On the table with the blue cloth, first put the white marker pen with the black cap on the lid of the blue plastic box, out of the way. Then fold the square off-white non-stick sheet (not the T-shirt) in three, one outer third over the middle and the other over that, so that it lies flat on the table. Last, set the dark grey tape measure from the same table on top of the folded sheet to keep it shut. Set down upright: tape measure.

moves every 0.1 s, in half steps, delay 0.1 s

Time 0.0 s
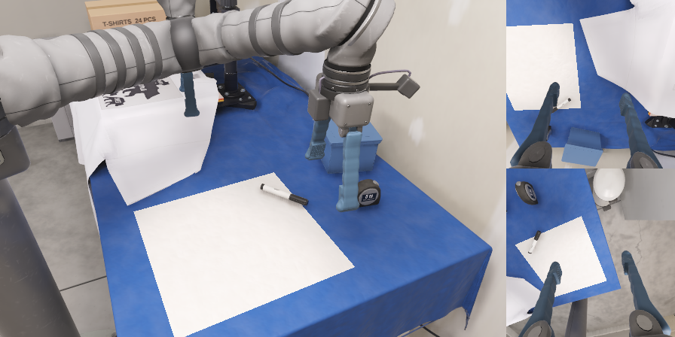C536 R530598375500600500524500403124e467558425 L458607464500600500476500597124e386527504

hold
R500502500500498500500
R499512502499490504500
R499528504500476510500
R499550509502460518500e509492494
R497572515505440525500e513488492
R495592525509422530500e514486490
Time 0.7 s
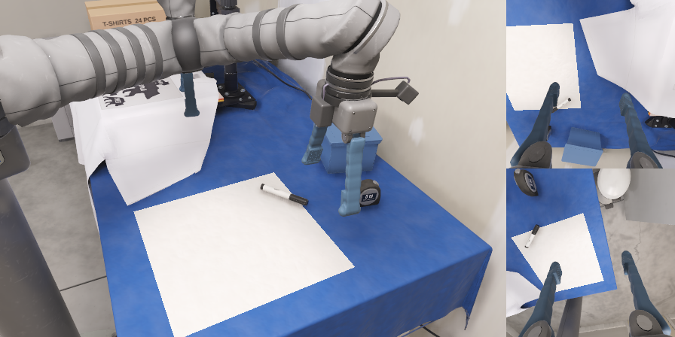C536 R530602376495600500535502406124e468558424 L458607464500600500476500597124e386527504

R492606540515404532500e515486488
R490616561523390530500e515486488
R490620583534378528500e515484488
R489618606543372522500e516482487
R487610629552368516500e515480488
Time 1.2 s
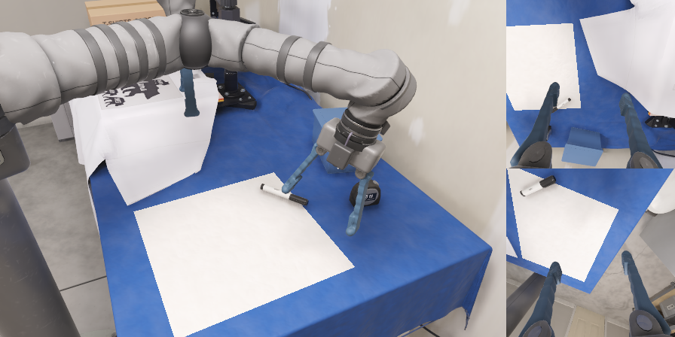C536 R528624385472596500584524451124e471555421 L458607464500600500476500597124e386527504

R487596651559370509500e512480489
R489578666563376499500e511480491
R490556672565388493500e508480491
R492536669563402489500e506480494
R493518653558418486500e506482494
